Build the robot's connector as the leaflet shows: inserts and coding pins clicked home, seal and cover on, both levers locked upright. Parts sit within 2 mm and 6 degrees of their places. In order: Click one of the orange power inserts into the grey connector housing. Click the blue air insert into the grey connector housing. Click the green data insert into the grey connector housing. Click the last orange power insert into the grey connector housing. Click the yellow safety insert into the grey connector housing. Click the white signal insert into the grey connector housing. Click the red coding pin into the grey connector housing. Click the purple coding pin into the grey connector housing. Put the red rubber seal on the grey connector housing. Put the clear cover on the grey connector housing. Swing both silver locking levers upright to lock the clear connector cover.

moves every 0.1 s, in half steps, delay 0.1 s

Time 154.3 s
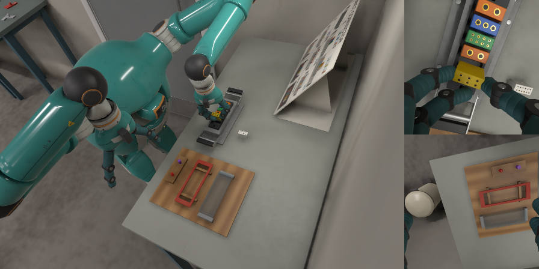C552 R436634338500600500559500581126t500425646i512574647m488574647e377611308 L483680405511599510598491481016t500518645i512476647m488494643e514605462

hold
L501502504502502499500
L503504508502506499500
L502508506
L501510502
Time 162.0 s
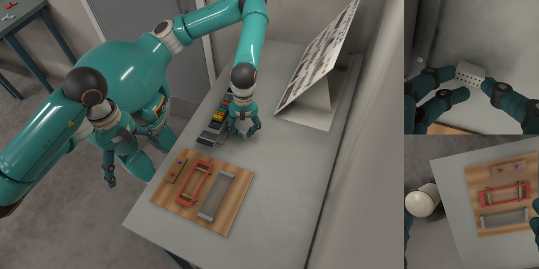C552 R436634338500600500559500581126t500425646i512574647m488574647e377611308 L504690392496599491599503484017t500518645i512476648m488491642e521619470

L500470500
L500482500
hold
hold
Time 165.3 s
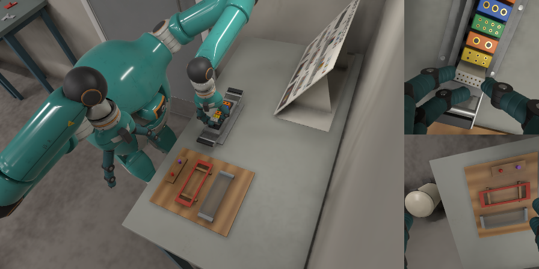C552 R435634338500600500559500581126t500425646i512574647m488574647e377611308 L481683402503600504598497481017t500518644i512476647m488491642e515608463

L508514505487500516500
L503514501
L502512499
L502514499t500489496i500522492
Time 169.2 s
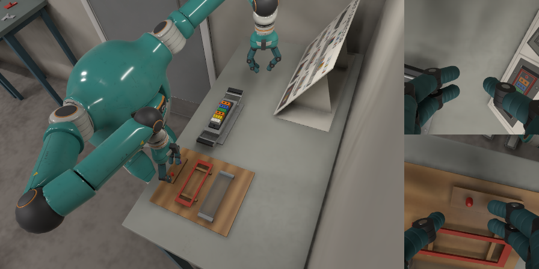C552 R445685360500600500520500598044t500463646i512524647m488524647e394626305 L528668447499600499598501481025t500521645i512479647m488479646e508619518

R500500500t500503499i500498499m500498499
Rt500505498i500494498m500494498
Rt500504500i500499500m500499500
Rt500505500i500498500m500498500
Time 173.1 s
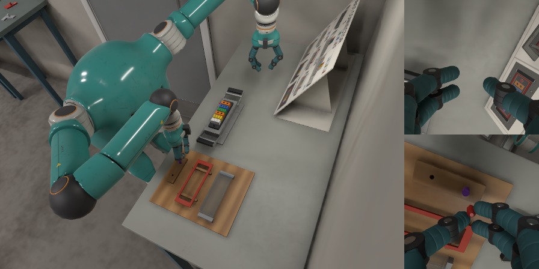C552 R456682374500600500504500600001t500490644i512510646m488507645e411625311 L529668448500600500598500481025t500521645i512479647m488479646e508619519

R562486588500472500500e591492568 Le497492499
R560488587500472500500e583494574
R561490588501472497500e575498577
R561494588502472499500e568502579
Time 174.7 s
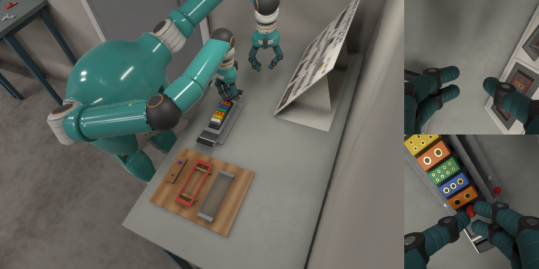C552 R494682429500600500445500584001t500490644i512510646m488507645e453627366 L529668448500600500598500481025t500521645i512479647m488479646e507618519

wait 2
R502502499
R502506499
R500508500
R500508500
R500508500
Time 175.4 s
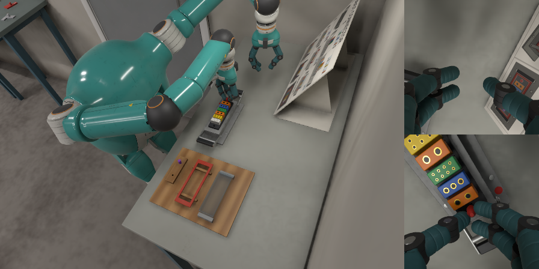C552 R495683429500600500445500584001t500490644i512510646m488507645e454628366 L529668448500600500598500481025t500521645i512479647m488479646e507618519

Ri500495499
Rt500502500
hold
Ri500495498
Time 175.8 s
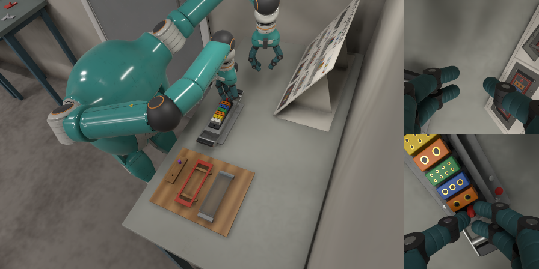C552 R495683429500600500445500584001t500490644i512510646m488507645e454628366 L529668448500600500598500481025t500521645i512479647m488479646e507618519

hold
R501506497501500504500
R501508497503500508500
hold
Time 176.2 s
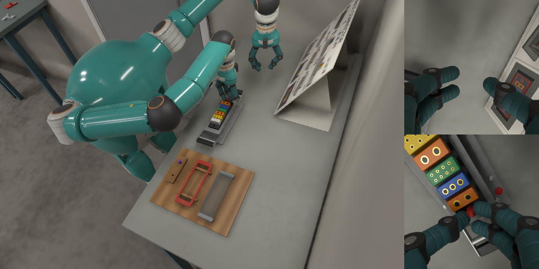C552 R495684429499600501445499584001t500490645i512510646m488507645e454628366 L529668448500600500598500481025t500521645i512479647m488479646e507618519

Ri500496499m500499500
Rt500501500i500499500
Rt500499500i500501500m500501500
Rt500498500i500502500m500503500
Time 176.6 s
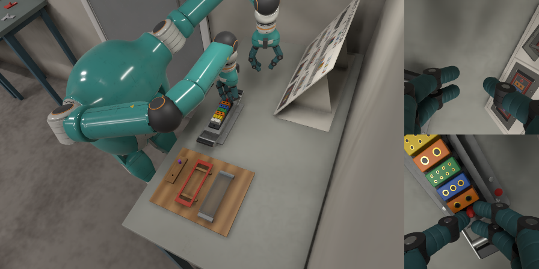C552 R495684428497600502445497584001t500490645i512510646m488506645e454629366 L529668448500600500598500481025t500521645i512479647m488479646e507618519

Rt500496500i500503500m500505500
Rt500495500i500504500m500505500
R499502498t500495500
Rt500495501i500502500
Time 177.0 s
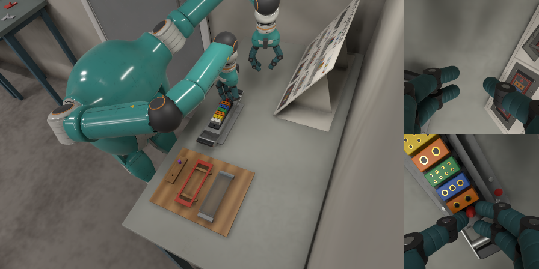C552 R495684429497600502445497584006t500488644i512513646m488510645e454629366 L529668448500600500598500481025t500521645i512479647m488479646e507618519

R500498496t500495501
R500482496t500494502
R499466496t500494502
R489468504499500498500t500495502
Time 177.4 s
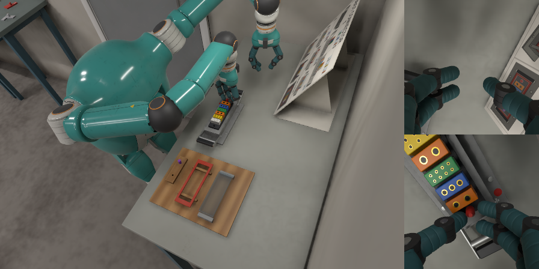C552 R495683429496600501445497584010t500486644i512515646m488512645e454629366 L529668448500600500598500481025t500521645i512479647m488479646e507618519

R481482513498500494500t500499500m500502500
R481496513t500501500i500501500m500503501e496482501
R488506509499500496500m500503501e498492501 Le504506499
R495514504m500503501
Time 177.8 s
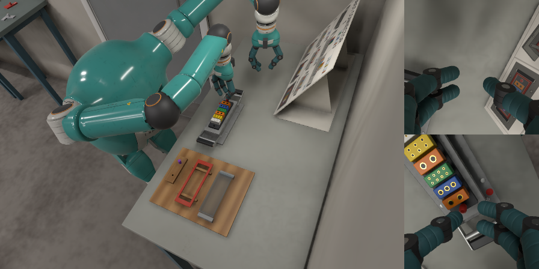C552 R491679430500600500445500584015t500482645i512515646m488514646e453625366 L529668448500600499598500481025t500521645i512479647m488479646e508618519

R499518503
R500518500
R500522500
Rt500498501
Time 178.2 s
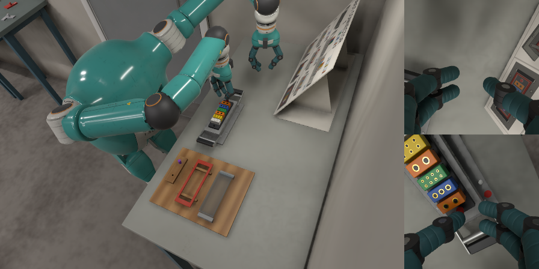C552 R491681431501600500445500584014t500484645i512515646m488516646e453626366 L529668448500600500598500481025t500521645i512479647m488479646e508619519

hold
R498500501t500497502
R497488499t500492502i500504500m500504500
R507478489t500492501
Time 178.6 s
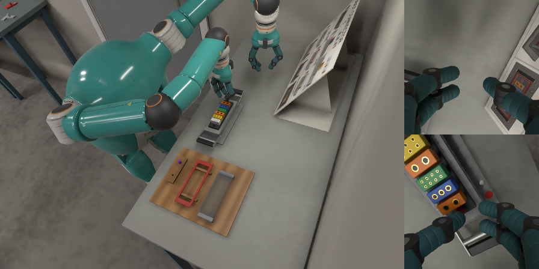C552 R491682431501600500445501584014t500484645i512515646m488516646e453626366 L529668448500600500598500481025t500521645i512479647m488479646e508619519

R512474481t500496500
R510484486
Rt500502499
Ri500501500
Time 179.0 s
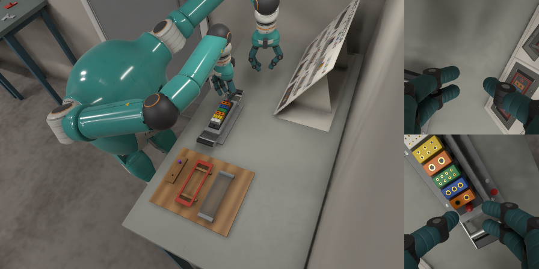C552 R493677428500600500445500584024t500477646i512519646m488519646e453625365 L529668448500600500598500481025t500521645i512479647m488479646e508619519

Rt500501500
R500496500
R499474496
R494454489 L497500497
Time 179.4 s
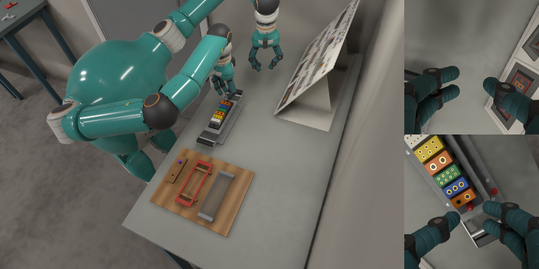C552 R493676428500600500445500584024t500479645i512520646m488520646e453625365 L529668448500600500598500481025t500521645i512479647m488479646e508619519

R482458468e484472470 L478500480
R470472443e478480442 L456500457500498500500
R460486415e469494416 L435500434502494499500
R451498397e458504398 L423502424502494499500
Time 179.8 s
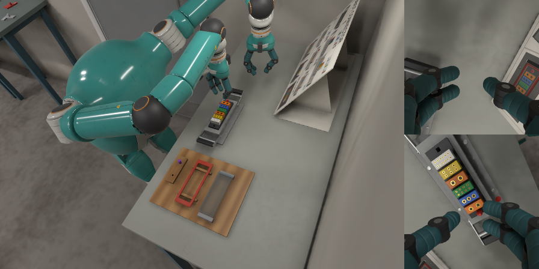C552 R487668416501600500445500584024t500479646i512520646m488520646e447620353 L521668440500600500599500483025t500521645i512479647m488479646e511617513

R447500392e447506398 L416500418500494500500e520470427
R447500396e441508404 L416500418498494501500e518466417
R449500397e435508411 L415498421498494501500e516468411
R450500395 L417500420499494503500e510470405
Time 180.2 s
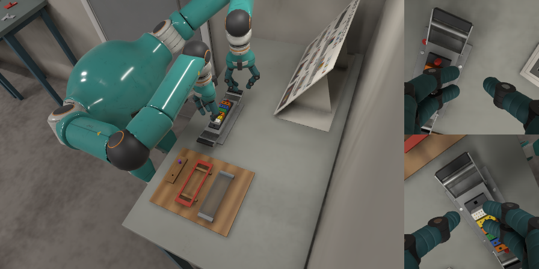C552 R477668396501600500445500584024t500479646i512520646m488520646e438621336 L505667424501600500599499487025t500521645i512479647m488479646e514612500

R448502395 L417504420501492502500e502474397
R449494397499498503500 L414500419500492500500e495474393
R447494398e409504438 L413500419498494501500e488472392
R447496396e402504442 L415502421498494501500e479476392
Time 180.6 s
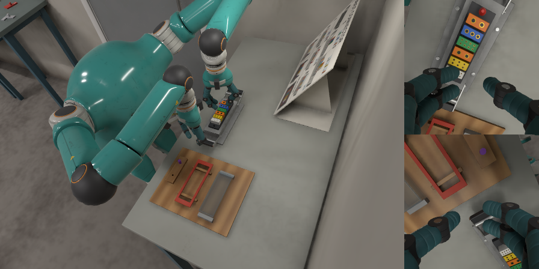C552 R466668373500600500445500583024t500479646i512520646m488520646e421624318 L486668406501600501600500492025t500521645i512479647m488479646e515605478

R448498395e398508450 L418502417498494501500e470480392
R450504393e399514458 L420502417501494502500e462486392
R450498393e394508467 L419498415500494500500
R447502392e395508477 L420504421500494500500
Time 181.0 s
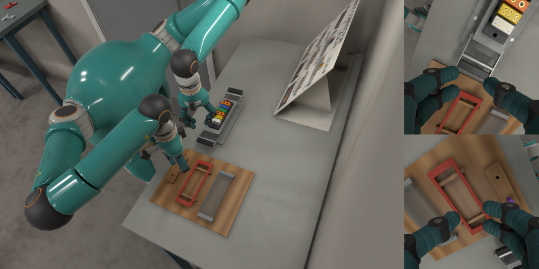C552 R454668349500600500445500583024t500479646i512520646m488520646e399625306 L468668388500600501600500497025t500521645i512479647m488479646e508600453

R448500395 L425512430498494501500
R453500402 L435524439498494501500
R462500420 L456540457
R471500440 L475552473498498501500
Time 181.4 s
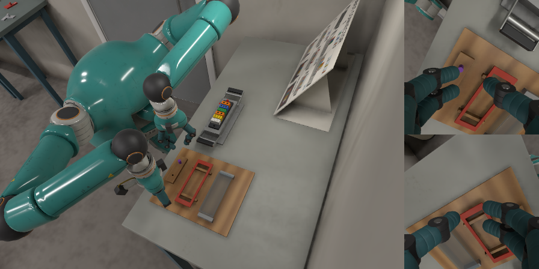C552 R443668327500600500445500583024t500479646i512520646m488520646e377627303 L453672373501600501600499501025t500521645i512479647m488479646e497601433

R485498465 L489552487
R494498483 L495544493
L497530499
R499500498 L498518501
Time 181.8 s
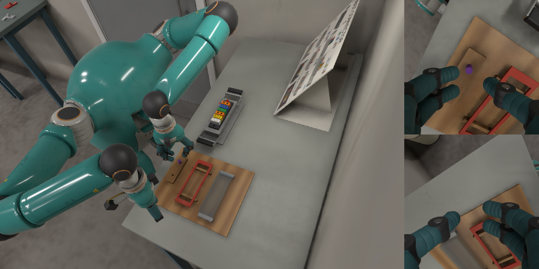C552 R440668320500600500444500583024t500479646i512520646m488520646e370627303 L450683370500600501600500502025t500521645i512479647m488479646e495605427

L500508500
L500504500
hold
hold
L496520495
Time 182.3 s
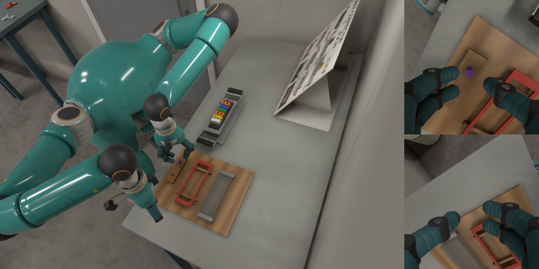C552 R440667320500600500445500583024t500479646i512520646m488520646e370627303 L450684370500600500600500502025t500521645i512479647m488479646e495606426

L493538492t500497500i500504500m500504500
L495534493t500499500i500502500m500502500
L499520498t500496499i500504499m500504499
Lt500500501i500501500m500501500
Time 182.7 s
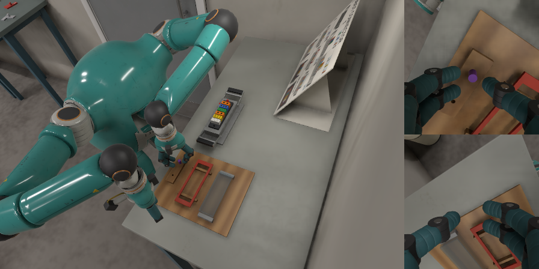C552 R440668320500600500445500583024t500479646i512520646m488520646e370627303 L449690369500600500600500502022t500520645i512481647m488481646e495609423

L500502500t500497499i500503499m500503499
Lt500499501i500501501m500501501
Lt500498500i500501500m500501500
Lt500501500i500499500m500499500
Lt500501500i500501500
Lt500496500i500504500m500504500
Lt500496500
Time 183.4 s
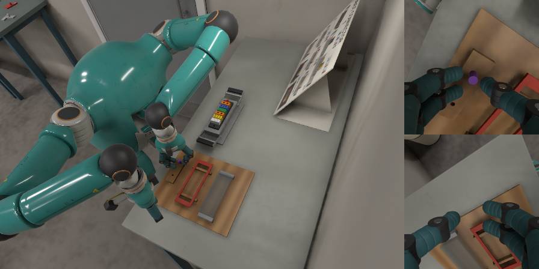C552 R440667320500600500445500583024t500479646i512520646m488520646e370627303 L449691369500600500600500502018t500518645i512483646m488483646e495610423

Li500505500
Lt500496500i500505500m500504500
Lt500496500i500505500m500504500
Li500505500m500504500
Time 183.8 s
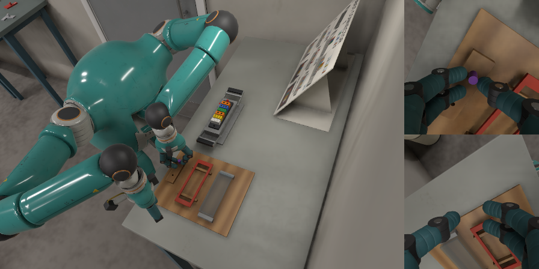C552 R440668320500600500445500583024t500479646i512520646m488520646e370627303 L449691369500600500600500502009t500514645i512488646m488487646e495610423

Lt500496500i500505500m500504500
Lt500501500i500499500m500504500
Li500499499m500504500
Lt500499500i500503499m500500499
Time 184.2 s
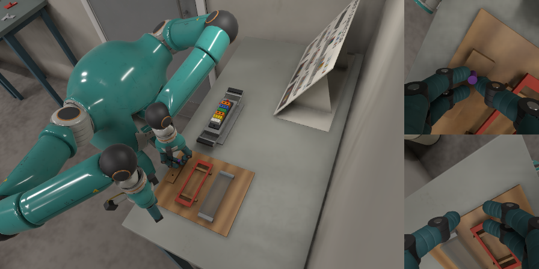C552 R440668320500600500445500583024t500479646i512520646m488520646e370627303 L449691369500600500600500502003t500512646i512490647m488492646e495610423

Lt500494498i500506498m500501499
Lt500493498i500507499m500502499
Li500506498
L500498500
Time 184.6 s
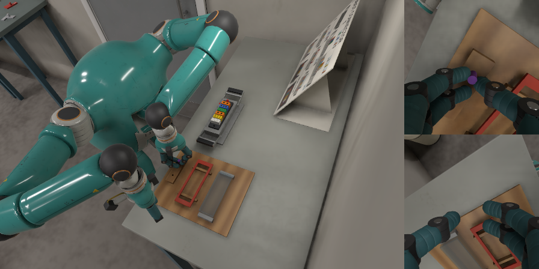C552 R440668320500600500445500583024t500479646i512520646m488520646e370627303 L449691369500600500600500502001t500510645i512491647m488494646e495610423

L502490499i500507497
L505478502
L516472515
L533470532
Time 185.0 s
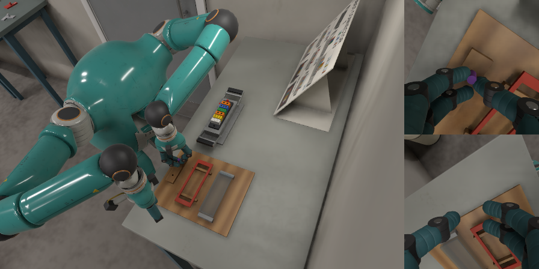C552 R440668320500600500445500583024t500479646i512520646m488520646e370627303 L450689369500600500600500502000t500510645i512491647m488495645e495609424

L551464551e536474563
L563462566e543472582
L571468576
R500502500 L577480580
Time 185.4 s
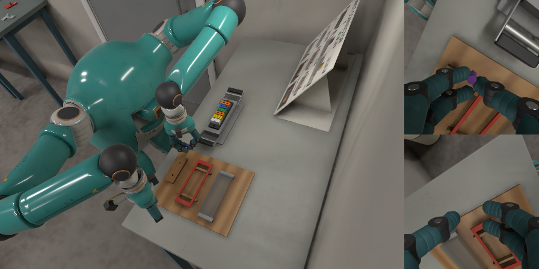C552 R440667320500600500445500583024t500479646i512520646m488520646e370627303 L460681379500600500600500502000t500510645i512491647m488495645e503604438

L573486575
L562488564
L545492547
L531498533
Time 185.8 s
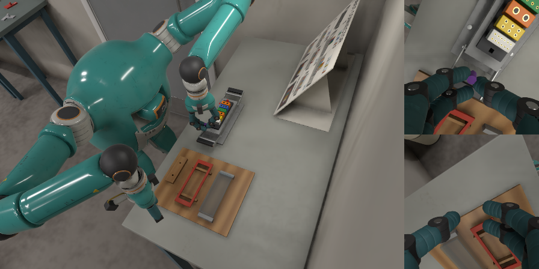C552 R440668320500600500445500583024t500479646i512520646m488520646e370627303 L475677396500600500600500502000t500510645i512491647m488495645e512604459

L517510517
L507522506
L500522500
L499514498
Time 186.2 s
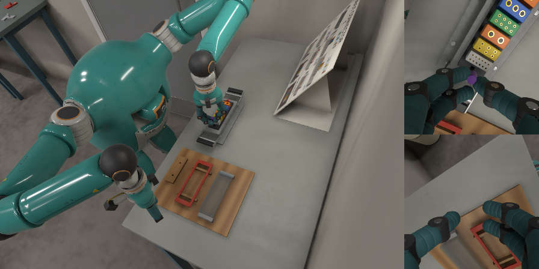C552 R440668320500600500445500583024t500479646i512520646m488520646e370627303 L479679401500600500600500502000t500510645i512491647m488495645e514606465

L500506500
hold
hold
hold
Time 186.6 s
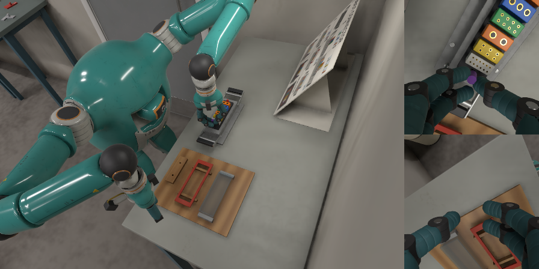C552 R440668320500600500445500583024t500479646i512520646m488520646e370627303 L479681400500600500600500502000t500510645i512491647m488495645e515606464

L499504498
L501506497
L501508497
L500508500
L500508500
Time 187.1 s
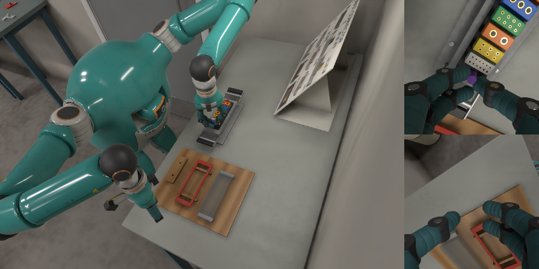C552 R440668320500600500445500583024t500479646i512520646m488520646e370627303 L479682400500600500600500502000t500510645i512491647m488495645e515607463

L500508500
hold
hold
hold
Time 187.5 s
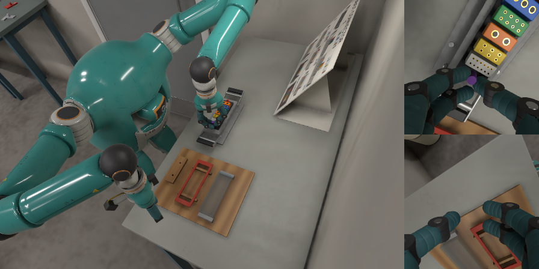C552 R440668320500600500445500583024t500479646i512520646m488520646e370627303 L479683400500600500600500502000t500510645i512491647m488495645e515607463

L502506499502500506500
L504510499503500509500
hold
Lt500498499i500505498
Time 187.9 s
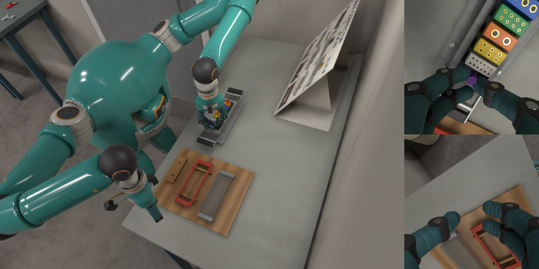C552 R440668320500600500445500583024t500479646i512520646m488520646e370627303 L480684400497600501600503502000t500510645i512491647m488495645e516609463

Lt500499500i500502500
Lt500501500i500499500m500499500
Lt500502500i500498500m500497500
Lt500504500i500497500m500496500
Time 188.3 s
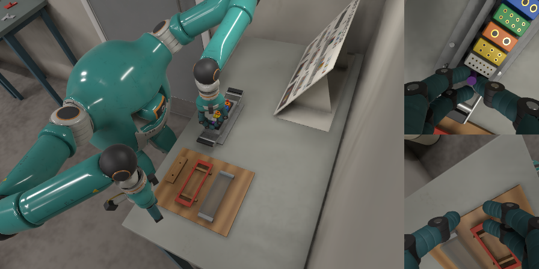C552 R440668320500600500445500583024t500479646i512520646m488520646e370627303 L480684400496600502600504502000t500510645i512490647m488495645e516609463

Lt500505500i500496500m500495500
Lt500507501i500494500m500492501
Lt500508501i500496500m500493501
Lt500508501m500494501
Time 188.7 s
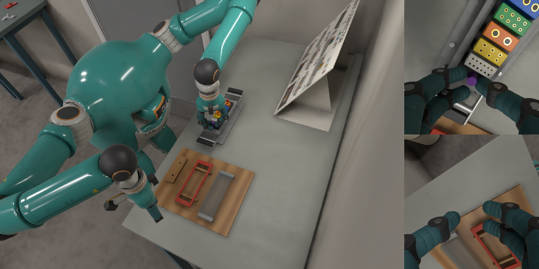C552 R440668320500600500445500583024t500479646i512520646m488520646e370627303 L479684400496600502600504502008t500513644i512486647m488490645e516609463

Lt500508501
L501496502
L501480502502500499500t500504501e492484503
L497466503
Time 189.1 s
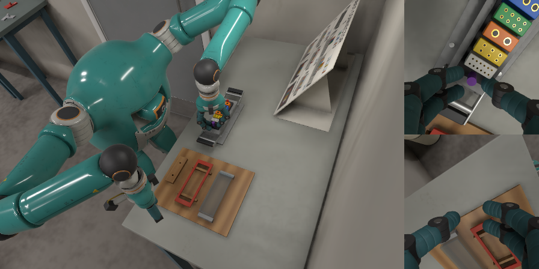C552 R440668320500600500445500583024t500479646i512520646m488520646e370627303 L480684400496600502600504502019t500520645i512484647m488485646e516609463

L487472505499500496500t500500501
L479486508496500495500t500496500
L479498508496500495500t500495500
L487506505
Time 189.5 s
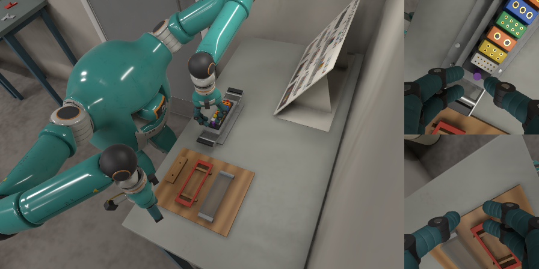C552 R440668320500600500445500583024t500479646i512520646m488520646e370627303 L477679401499600501600501502019t500520646i512484647m488484646e514604464

L494514502
L498518501
L498518501
L500520500
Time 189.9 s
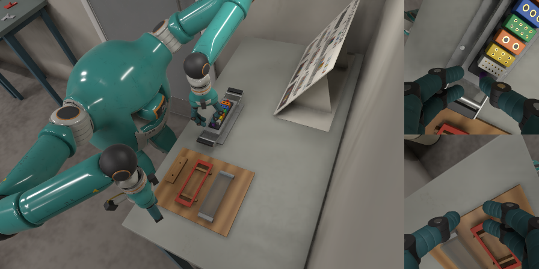C552 R440668320500600500445500583024t500479646i512520646m488520646e370627303 L476681402500600500600500502016t500517645i512484647m488484646e514605463

L501518502
L499514503
L496502501
L498490501t500505501i500496500m500496500
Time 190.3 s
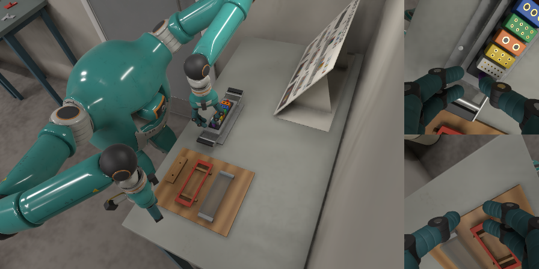C552 R440668320500600500445500583024t500479646i512520646m488520646e370627303 L476682401501600499600499502015t500517645i512484647m488484646e514605463

L511480500t500505500
L523476500500500500500t500504500m500496500
L519486499t500501500
hold
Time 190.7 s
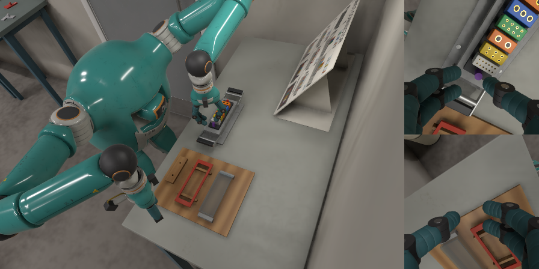C552 R440668320500600500445500583024t500479646i512520646m488520646e370627303 L478678402500600500600500502024t500522646i512480647m488481646e514605465

hold
hold
R513502519500492500500t500496500i500504500m500505500 L503478503500502500500
R527506539500482500500t500487500i500513500m500513500 L509458507500504500500t500504500i500496500m500496500
